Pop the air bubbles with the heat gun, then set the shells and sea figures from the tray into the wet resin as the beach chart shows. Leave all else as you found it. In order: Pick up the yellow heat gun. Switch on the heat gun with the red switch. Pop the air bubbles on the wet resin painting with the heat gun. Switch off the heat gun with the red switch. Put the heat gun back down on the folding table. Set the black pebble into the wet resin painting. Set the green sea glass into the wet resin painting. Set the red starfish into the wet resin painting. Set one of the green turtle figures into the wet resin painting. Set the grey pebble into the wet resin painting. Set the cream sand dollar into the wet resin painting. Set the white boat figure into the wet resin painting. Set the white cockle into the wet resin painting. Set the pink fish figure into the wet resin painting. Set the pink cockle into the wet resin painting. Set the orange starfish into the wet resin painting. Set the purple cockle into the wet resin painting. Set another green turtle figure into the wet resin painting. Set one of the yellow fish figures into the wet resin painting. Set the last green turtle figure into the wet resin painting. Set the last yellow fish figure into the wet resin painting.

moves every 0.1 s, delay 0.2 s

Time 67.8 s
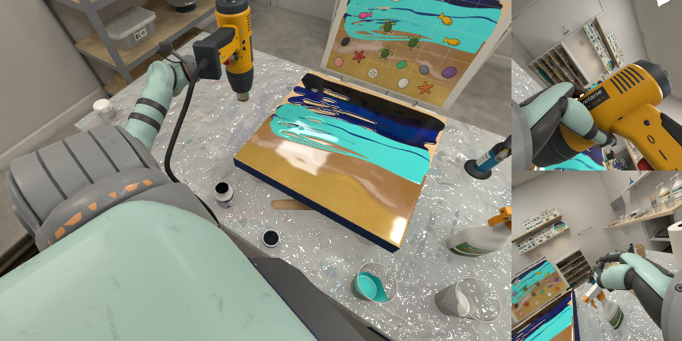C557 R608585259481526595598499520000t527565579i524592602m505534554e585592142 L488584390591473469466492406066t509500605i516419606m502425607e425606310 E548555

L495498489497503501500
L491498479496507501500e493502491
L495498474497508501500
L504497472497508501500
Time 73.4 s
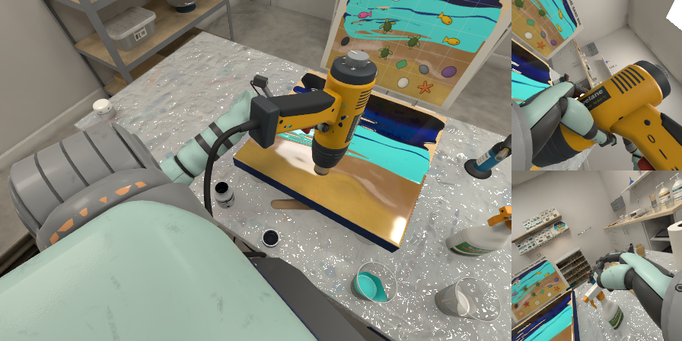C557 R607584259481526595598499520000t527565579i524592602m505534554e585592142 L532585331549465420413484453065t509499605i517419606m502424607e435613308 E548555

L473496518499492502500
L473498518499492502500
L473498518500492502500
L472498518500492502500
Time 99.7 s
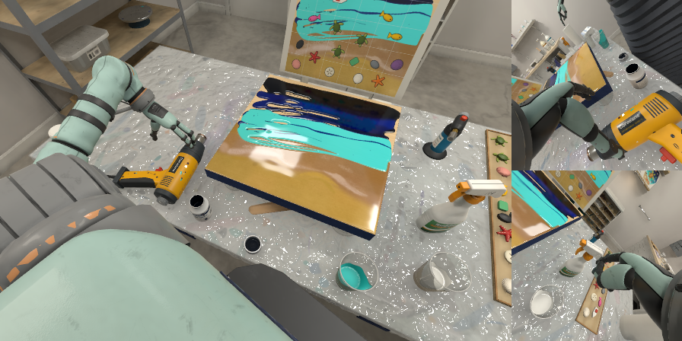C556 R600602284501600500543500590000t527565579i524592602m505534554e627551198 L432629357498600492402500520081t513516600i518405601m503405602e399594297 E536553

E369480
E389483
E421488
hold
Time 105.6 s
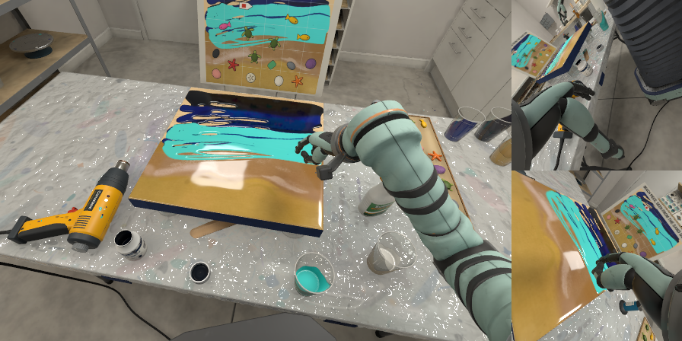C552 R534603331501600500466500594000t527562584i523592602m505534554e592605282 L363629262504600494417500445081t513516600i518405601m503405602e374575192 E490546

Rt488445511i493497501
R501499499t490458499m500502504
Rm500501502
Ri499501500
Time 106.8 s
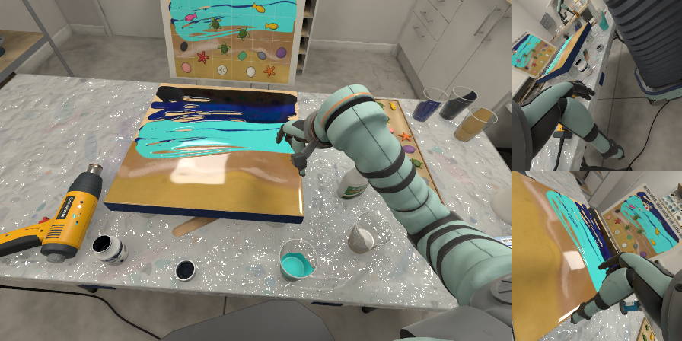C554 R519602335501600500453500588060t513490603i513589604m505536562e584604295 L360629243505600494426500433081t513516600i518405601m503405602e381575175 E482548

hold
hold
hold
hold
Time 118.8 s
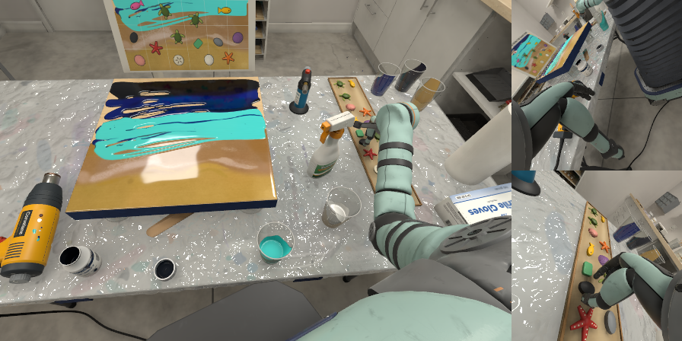C556 R597647382501600500537499593021t512516604i513563605m505536563e574614289 L359628227506600495434500425081t513516600i518405601m503405602e388574162 E475550

R501502499
R500502499
R500501500
R501501500
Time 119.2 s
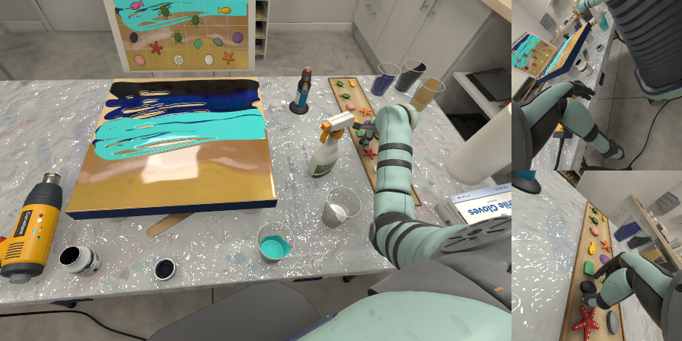C556 R597648382500600500537499593021t512516604i513563605m505536563e574615289 L359628227506600495434500425081t513516600i518405601m503405602e388574162 E475550

R501501500
R501501499
R500502499
R501499499
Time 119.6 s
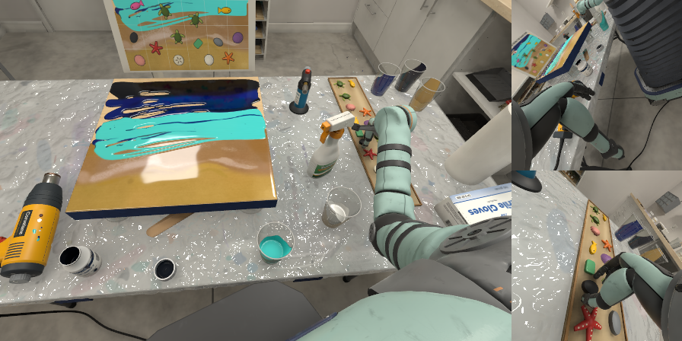C556 R597649382501600500537499593020t512516604i513563605m505536563e574615289 L359628227506600495434500425081t513516600i518405601m503405602e388574162 E475550

Rt500499501
hold
hold
hold
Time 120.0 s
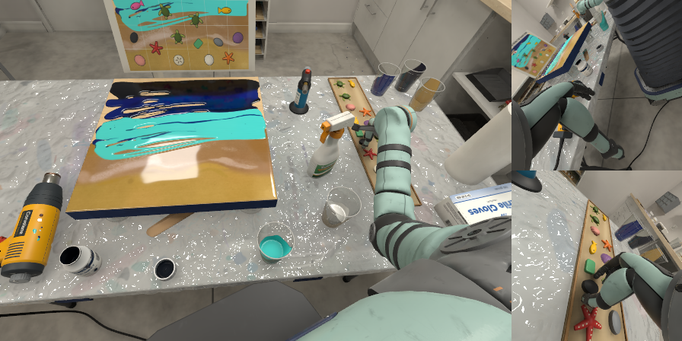C556 R597649382500600500537499593021t512516604i513563605m505536563e574615289 L359628227506600495434500425081t513516600i518405601m503405602e388574162 E475550

hold
Rt500502499
Rt500506499i500496500
R500499499500499500500t500506500
Ri500496500
Rt500503500i500496500
R501499500t500505500i500496500
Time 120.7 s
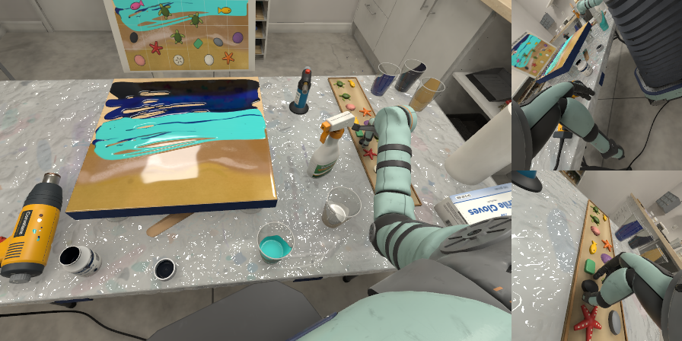C556 R597649382501600500537500593015t512520604i513561605m505536563e574615289 L359628227506600495434500425081t513516600i518405601m503405602e388574162 E475550

Ri500496500
Rt500504500i500496500
Rt500502499i500498500
Rt501505498i501495499m500500498
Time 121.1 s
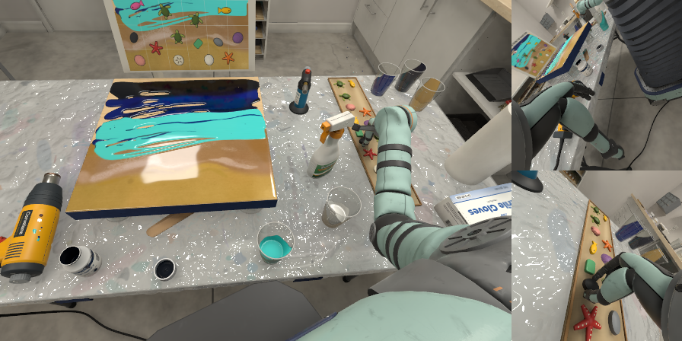C556 R597649382501600500536500593010t512524605i513557605m505536563e575614289 L359628227506600495434500425081t513516600i518405601m503405602e388574162 E475550

Rm500500497
Rt501507499i501494499
R501498499t500506499m500500497
R501496499
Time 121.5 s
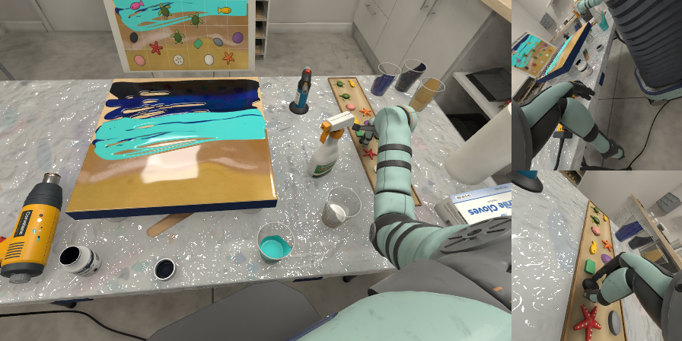C556 R597649382501600500536500593009t513524604i513556605m505536561e575615289 L359628227506600495434500425081t513516600i518405601m503405602e388574162 E475550

R501494499m500500497
R500491500
R500490500
R500489499
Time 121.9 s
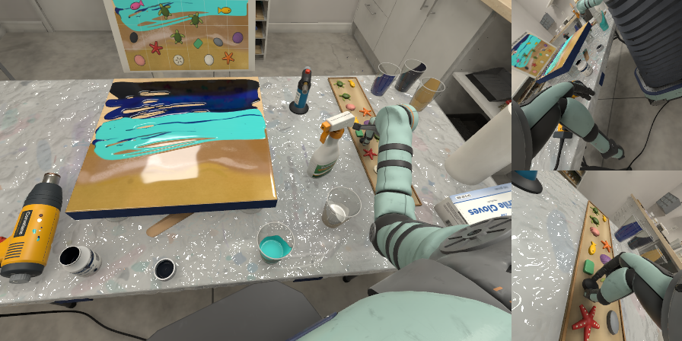C556 R598648382501600500536500593009t513525604i513556606m505536558e575615289 L359628227506600495434500425081t513516600i518405601m503405602e388574162 E475550

R501489499
R501490500
R501491500
R501493499
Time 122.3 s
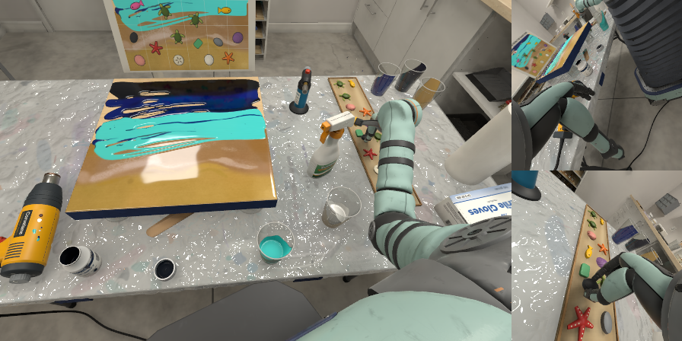C556 R597643382500600500536500593009t513525604i513556606m505536556e574614290 L359628227506600495434500425081t513516600i518405601m503405602e388574162 E475550

R500496499
R500498500
hold
hold
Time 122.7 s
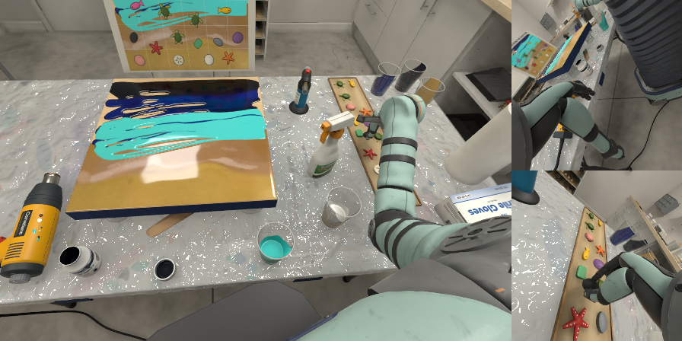C556 R597641382501600500536500593009t513525604i513556606m505536556e574614291 L359628227506600495434500425081t513516600i518405601m503405602e388574162 E475550

hold
R501498499e511498497
Re529493493
Re540488492
Re542483493
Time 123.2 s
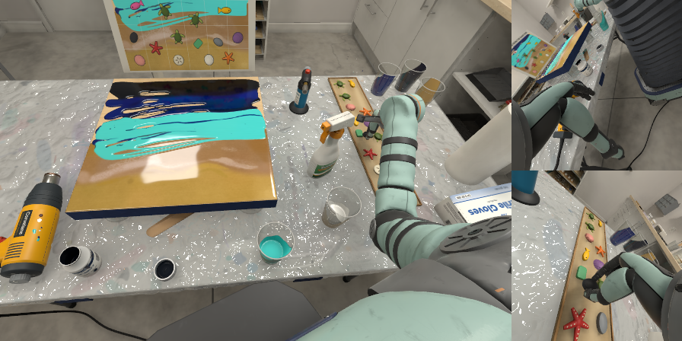C556 R597641382501600500536500593009t513525604i513556606m505536556e576613290 L359628227506600495434500425081t513516600i518405601m503405602e388574162 E475550

Re541478496
Re539473498
Re531475500
hold
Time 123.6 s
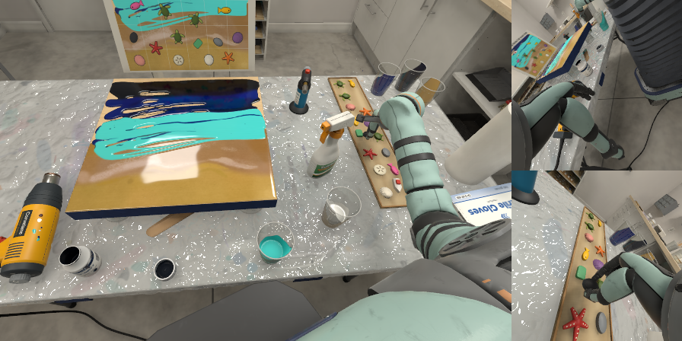C556 R597641382501600500537499593009t513525604i513556606m505536556e597603287 L359628227506600495434500425081t513516600i518405601m503405602e388574162 E475550

hold
hold
hold
R501492500
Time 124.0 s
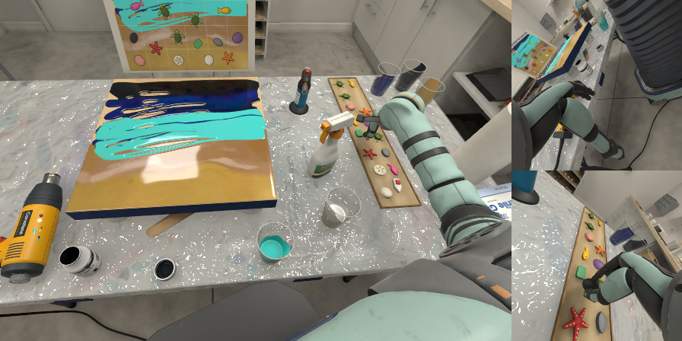C556 R597641382501600500537500593009t513525604i513556606m505536556e601600287 L359628227506600495434500425081t513516600i518405601m503405602e388574162 E475550

R502484501501500500500
R505475503502499500500
R508468505503499499500
R509460507504498499500e511484506
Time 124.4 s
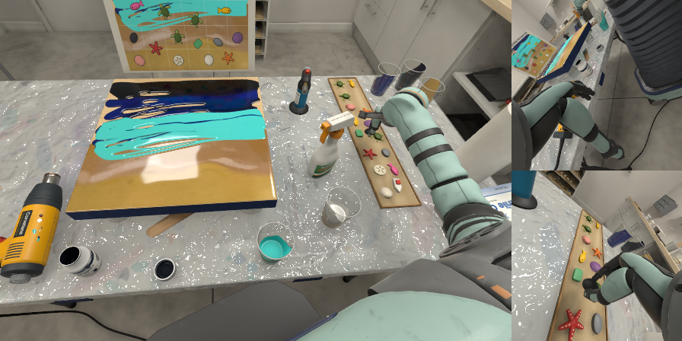C556 R598636383501600501536499593009t513525604i513556606m505536556e602599287 L359628227506600495434500425081t513516600i518405601m503405602e388574162 E475550

R507454509504497499500
R495454509505497498500
R483457509505496498500
R469465508505496499500
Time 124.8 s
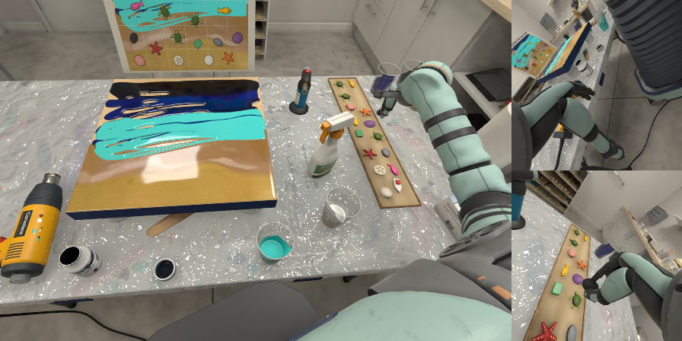C556 R599616387503600508532491594009t513525604i513556606m505536556e606592291 L359628227505600495434500425081t513516600i518405601m503405602e388574162 E475550

R459472506505496499500
R455477505504495499500
R454481504504495499500
R453487502503495500500t501505499i500494498m500501499
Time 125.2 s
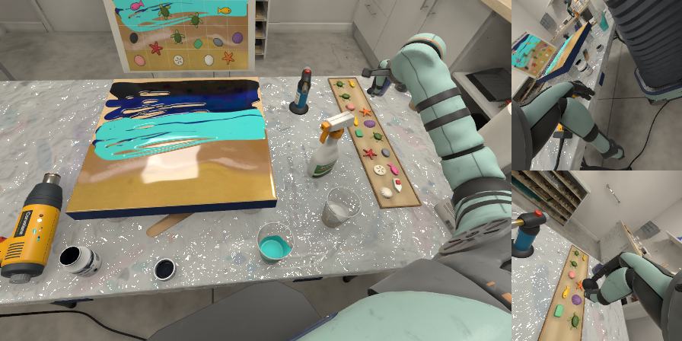C556 R583603391504599516526484595008t513525604i513556606m505536556e602590298 L359628227506600495434500425081t513516600i518405601m503405602e388574162 E475550

R453492500502494500500
R452495500502494500500
R450498499501494500500
R450498496501493500500
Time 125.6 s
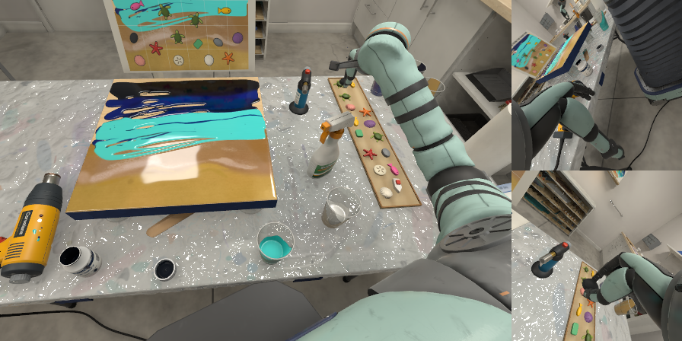C556 R564600392504598519518480596009t513525605i513555605m505537556e596592303 L359628227505600495434500425081t513516600i518405601m503405602e388574162 E475550

R452497492500493501500
R454497489500493501500
R454497488500492501500
R454499487499492501500
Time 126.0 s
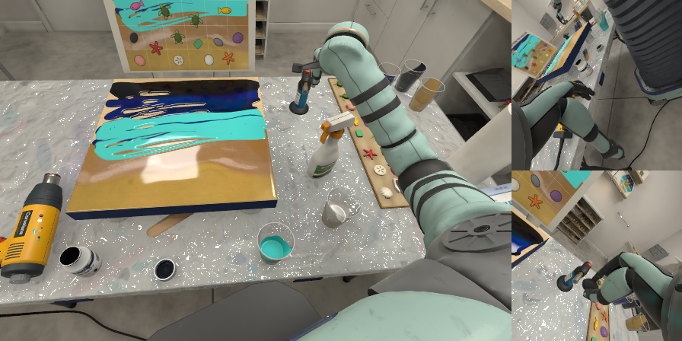C556 R539599389502598521507479598009t513525605i513555605m505537556e582595309 L359628227506600495434500425081t513516600i518405601m503405602e388574162 E475550

R454502486499493500500e476503507
R455501485499493500500
R456499485499492501500
R455499483498492501500
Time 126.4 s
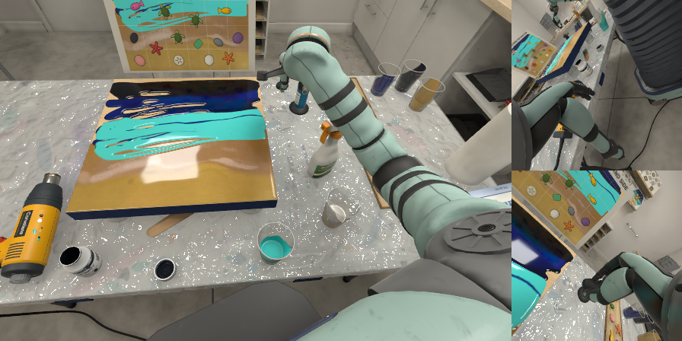C556 R521600384500598520498480598009t513525605i513555605m505537556e574597312 L359628227506600495434500425081t513516600i518405601m503405602e388574162 E475550

R455500481498492500500
R456501479498492500500
R456502477498491500500e475501502
R458502476498491500500
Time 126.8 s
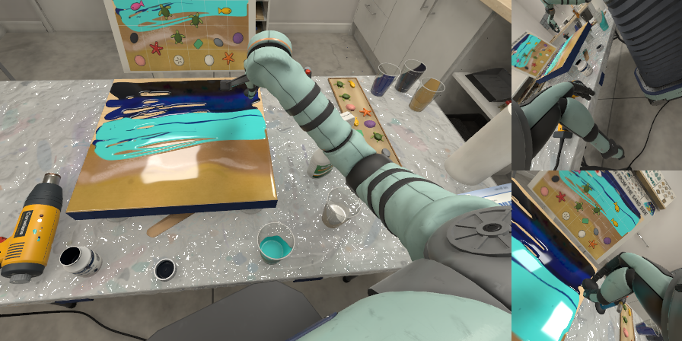C556 R500600377498598517486483597009t513525605i513555605m505537556e562598314 L359628227506600495434500425081t513516600i518405601m503405602e388574162 E475550

R460503476498491500500
R460503475498491500500
R460504475497491500500
R460503474497491500500
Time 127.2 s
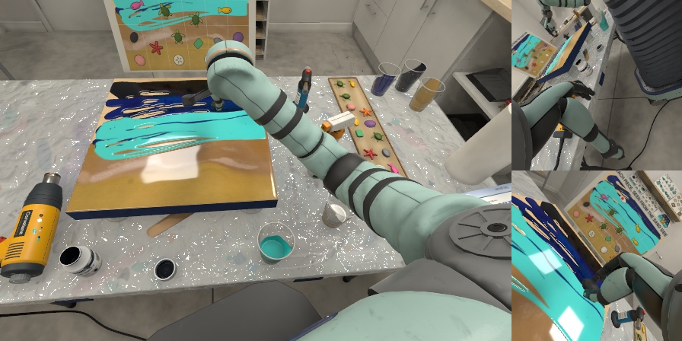C556 R478602365497599513471486595009t513525605i513555605m505537556e547599313 L359628227506600495434500425081t513516600i518405601m503405602e388574162 E475550

R460503474498491500500e475495498
R460503475498490500500
R461503476497490499500
R459504478497490499500e476486503
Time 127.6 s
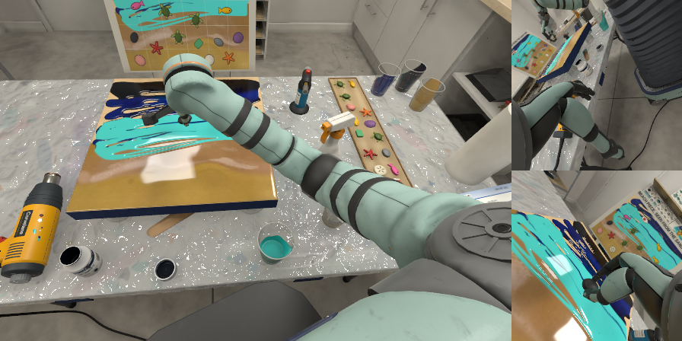C556 R462604355496599510460490591009t513525605i513555605m505537556e538598312 L359628227506600495434500425081t513516600i518405601m503405602e388574162 E475550

R457506479498490499500e480476512
R457507480498490500500e480469515
R458506481497490500500t499506499e476471509
R459506481497489499500
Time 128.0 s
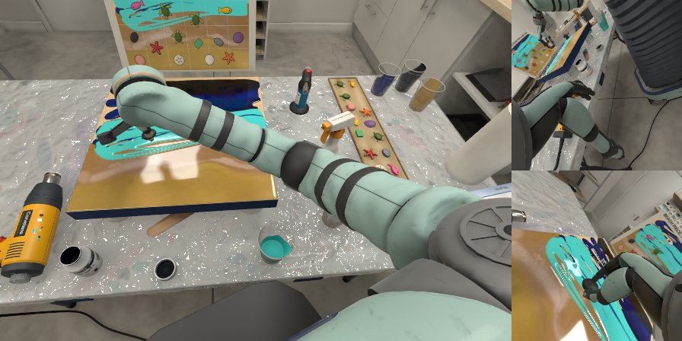C556 R440608344498600505444495583009t513525605i513555605m505537556e525588315 L360628227506600495434500425081t513516600i518405601m503405602e389574162 E475550

R459506481498489499500
R463506483498491500500
R469507485498493501500
R480508490499495501500
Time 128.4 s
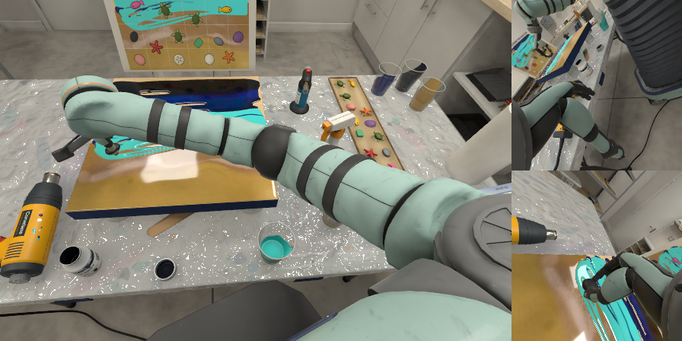C556 R422611336500600501432499573009t512525605i513555605m505537556e511580312 L360628227506600495434500425081t513516600i518405601m503405602e389574161 E475550

R489508495500497501500
R496504498
hold
hold
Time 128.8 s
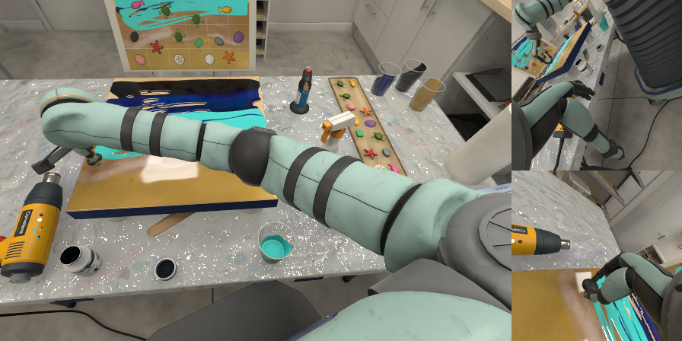C556 R415615333500600500429500570009t512525605i513555605m505537556e506578309 L360628227506600495434500425081t513516600i518405601m503405602e389574161 E475550

hold
hold
hold
R503498500
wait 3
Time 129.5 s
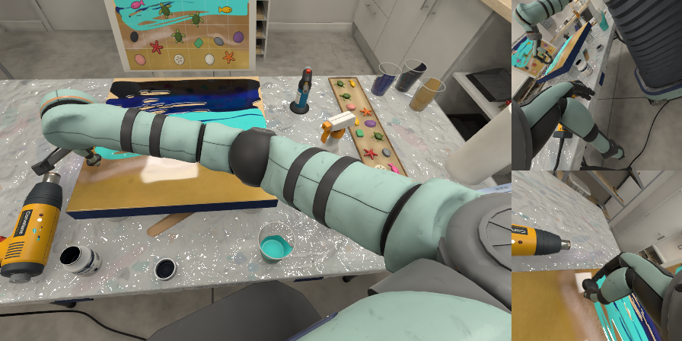C556 R415615333499600500429499570009t512525605i513555605m505537556e506578309 L360628227506600495434500425081t513516600i518405601m503405602e389574161 E475550

R501500499
R501501499
R501502500
R501504500
R502506500
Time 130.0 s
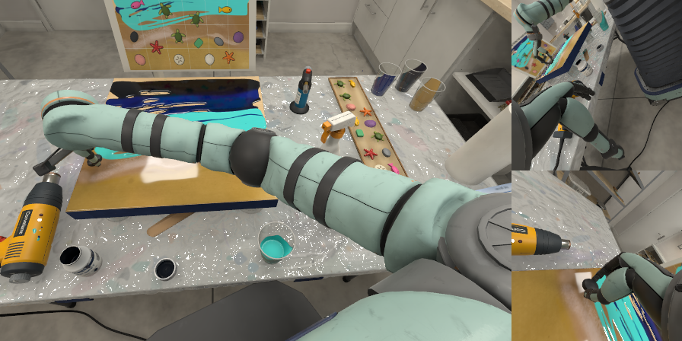C556 R415616333499600500429499570009t512525605i513555605m505537556e506579308 L360628227506600495434500425081t513516600i518405601m503405602e389574161 E475550

R502506500
R502506500500499499500
R502505500
R501503499
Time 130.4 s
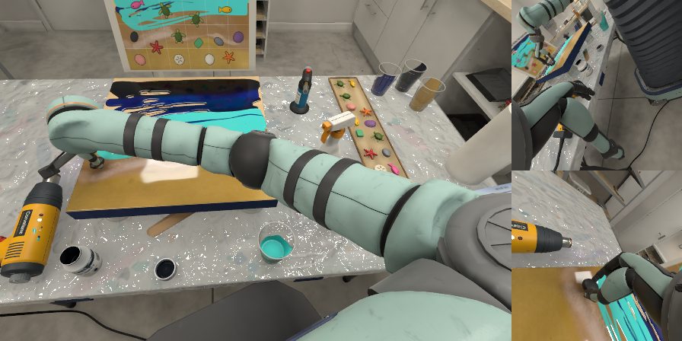C556 R415619333500600500428500570009t512525605i513555605m505537556e506579308 L360628227506600495434500425081t513516600i518405601m503405602e389574161 E475550

hold
R501499500
hold
hold
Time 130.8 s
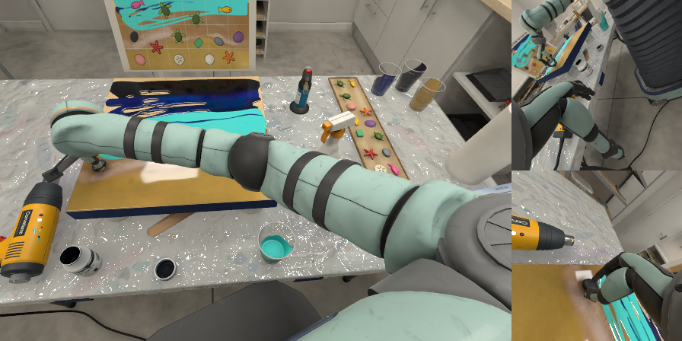C556 R415621333501600500428500569009t512525605i513555605m505537556e506580307 L360628227506600495434500425081t513516600i518405601m503405602e389574161 E475550

R502498499
hold
Rt501504499i501497500
Rt500502500i500499500
Rt500499500i500501500
Rt500498500
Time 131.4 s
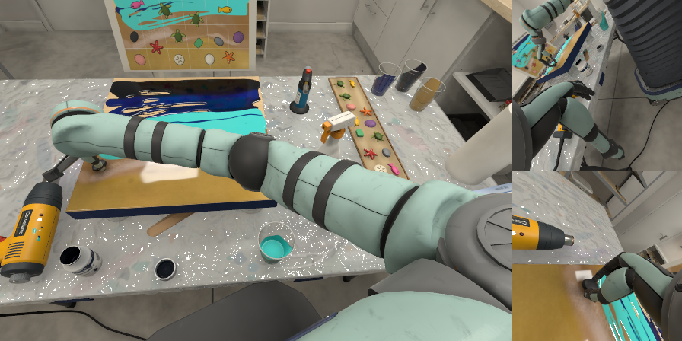C556 R415621333500600500428500569009t512525605i513556605m505537556e506580307 L360628227506600495434500425081t513516600i518405601m503405602e389574161 E475550

Rt500498500i500502500
Rt500497500i500502500
Rt500493500i500505500m500499502
Rm500499504
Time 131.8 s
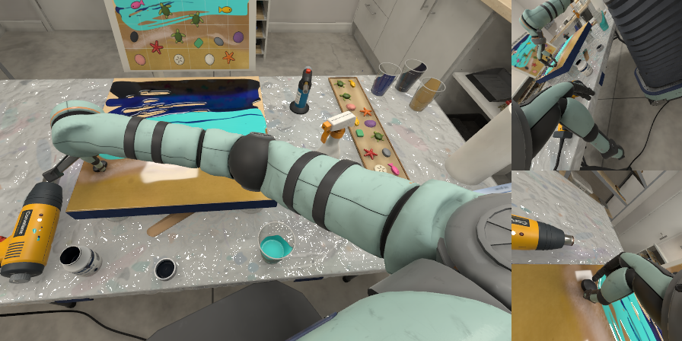C556 R415621333500600500428500569011t512523605i513557605m505537556e506580307 L360628227506600495434500425081t513516600i518405601m503405602e389574161 E475550

Rt501496499i500502500m500500505
Rm500500504
Rm500500503
hold
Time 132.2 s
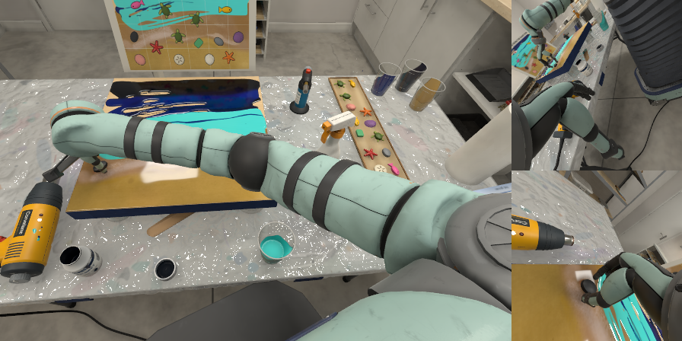C556 R415621333500600500428500569019t512517605i513561605m505536559e506580307 L360628227506600495434500425081t513516600i518405601m503405602e389574161 E475550

hold
R504491500t500497500i500504500
R507483501501501501500t500495500i500505500
R516480505501502501500e512498511
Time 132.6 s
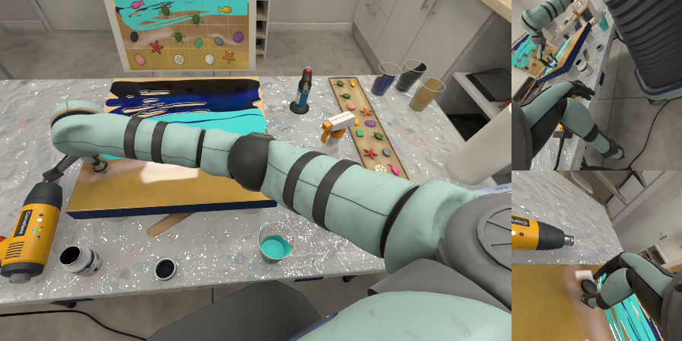C556 R415621333501600500428500569020t513517604i513561605m505536562e506580307 L360628227506600495434500425081t513516600i518405601m503405602e389574161 E475550

R526479509500503500500
R536479513500505500500i500501500
R542481515500507500500
R545482517500508500500
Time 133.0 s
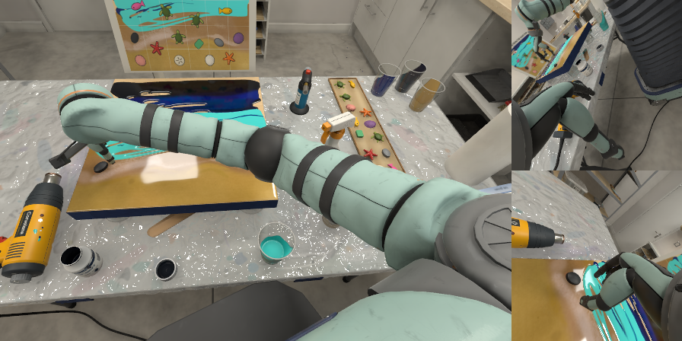C556 R423613337499600501431499572026t513512604i513566605m505536562e512580312 L360628227506600495434500425081t513516600i518405601m503405602e389574162 E475550

R545483518499508499500
R545483519499508499500e530501513
R546483519500508499500
R547484519500508499500
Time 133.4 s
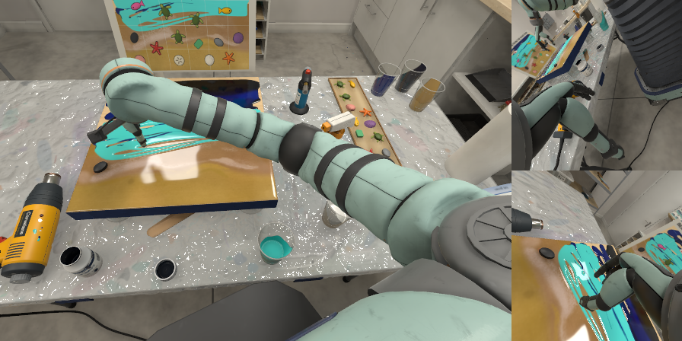C556 R445604345499600501441498581027t513512604i513566605m505536562e530584320 L360628227506600495434500425081t513516600i518405601m503405602e389574162 E475550

R546485520500507499500
R546488521499506499500
R545489522499505499500
R545490524500504500500
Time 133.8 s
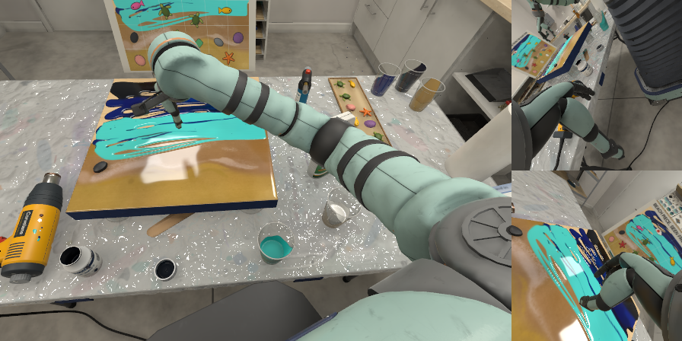C556 R462599353499600502449498586027t513512604i513566605m505536562e541585322 L359628227506600495434500425081t513516600i518405601m503405602e388574162 E475550

R546491525500505500500
R547491524500505499500
R548490522500505499500
R548490521500505500500
